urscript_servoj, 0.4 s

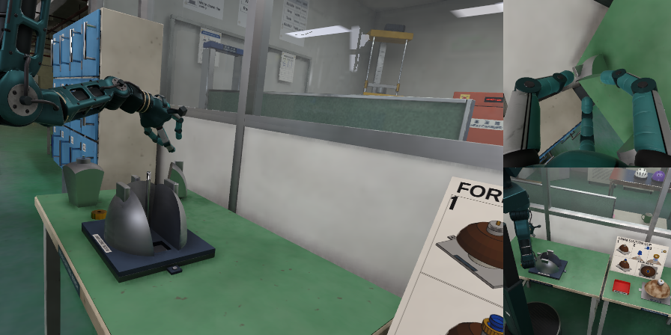R joints -56 -18 122 -43 -31 -124, 340 295 213, 45 50 -74, -72 -29 -63, 44, tips 0 -30 153, 26 15 152, -26 15 152. Torso joints 811. Base. Camera 277 -704 334, 31 93 -18, 95 -30 11
servoj([-0.9836, -0.3113, 2.1236, -0.7560, -0.5441, -2.1672])
rq_move(179)
set_thumb([0.000, -0.030, 0.153])
set_index([0.026, 0.015, 0.152])
set_middle([-0.026, 0.015, 0.152])
set_torso([0.811])
set_base([0.000, 0.000, 0.0000])

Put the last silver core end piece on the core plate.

servoj([-0.9102, 0.1374, 1.8183, -0.1820, -0.9725, -2.6280])
rq_move(178)
set_index([0.027, 0.015, 0.152])
set_middle([-0.027, 0.016, 0.152])
